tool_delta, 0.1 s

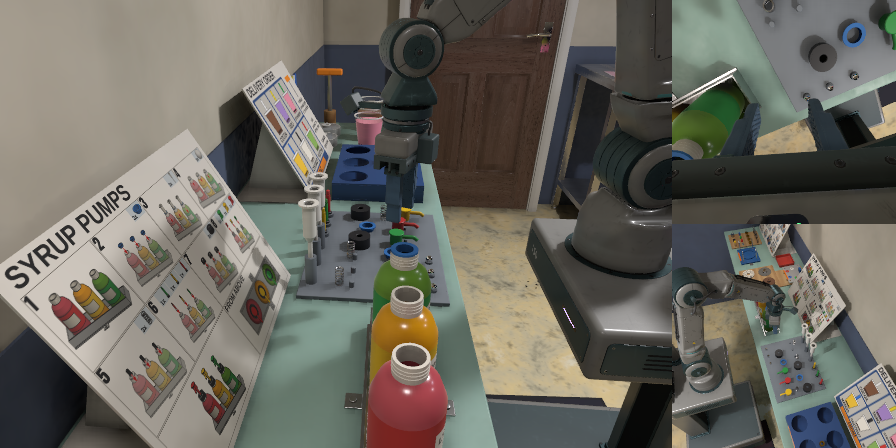R 95 299 651, 0 100 -1, 46 1 89, 46. Camera 1265, 0 45 89, 100 0 0

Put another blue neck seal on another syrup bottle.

R520547528500500515500
